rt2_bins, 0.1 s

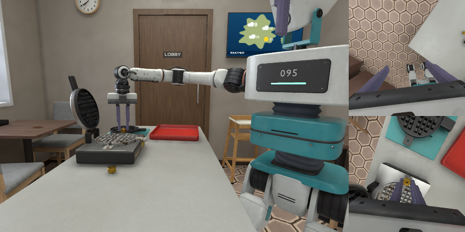R 405 -609 91, 1 0 -100, -89 45 -1, 25. L 475 157 387, 0 0 -100, 0 -100 0, 128. Base. Camera 829 217 290, -67 -73 -15, -74 67 1

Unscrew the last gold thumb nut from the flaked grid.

0 128 128 128 129 129 158 254 128 128 128 128 128 128 0 128 128 128
